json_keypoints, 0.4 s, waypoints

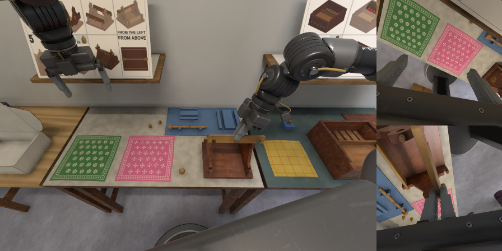R 382 -266 220, -10 39 -92, -94 26 21, 7. L 589 183 353, 0 0 -100, 0 -100 0, 110. Base. Head -15 50. Camera 124 -21 648, 62 -17 -77, -26 -97 0
{"right": {"points": [394.1, -312.7, 330.3, 395.0, -269.9, 217.4, 369.5, -262.8, 223.2]}, "left": {"points": [589.2, 182.6, 472.6, 589.1, 117.6, 352.6, 589.1, 247.6, 352.7]}, "base": [0.0, 0.0, 0.000], "head": [-0.262, 0.872]}

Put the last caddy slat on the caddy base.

{"right": {"points": [338.2, -301.1, 256.6, 345.4, -260.2, 143.6, 326.3, -254.9, 146.0]}, "left": {"points": [589.6, 183.0, 472.4, 589.7, 118.0, 352.4, 589.6, 248.0, 352.4]}, "head": [-0.261, 0.871]}
